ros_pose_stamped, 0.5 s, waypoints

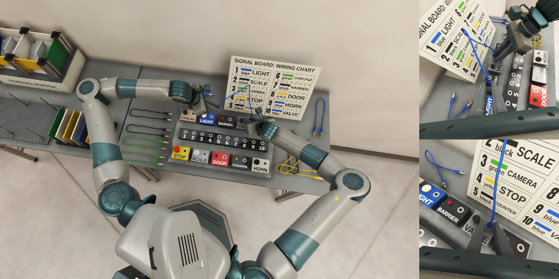R 694 20 69, 42 41 -81, 70 -71 0, 24. L 605 172 203, 40 -41 -82, -71 -70 0, 12. Base. Camera 150 -53 1157, 30 17 -94, 49 -87 0
right_pose: {position: {x: 0.6943, y: 0.0197, z: 0.0695}, orientation: {x: -0.879, y: -0.362, z: -0.286, w: 0.117}}
right_gripper: {position: 0.0237}
left_pose: {position: {x: 0.6047, y: 0.1718, z: 0.2031}, orientation: {x: 0.880, y: -0.368, z: 0.277, w: 0.116}}
left_gripper: {position: 0.0124}
base: {forward: 0.0000, left: 0.0000, turn_left: 0.000}

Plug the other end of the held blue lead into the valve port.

right_pose: {position: {x: 0.6462, y: -0.0797, z: 0.1674}, orientation: {x: -0.898, y: -0.318, z: -0.288, w: 0.101}}
left_pose: {position: {x: 0.6070, y: 0.0260, z: 0.1948}, orientation: {x: 0.880, y: -0.368, z: 0.277, w: 0.115}}
left_gripper: {position: 0.0003}
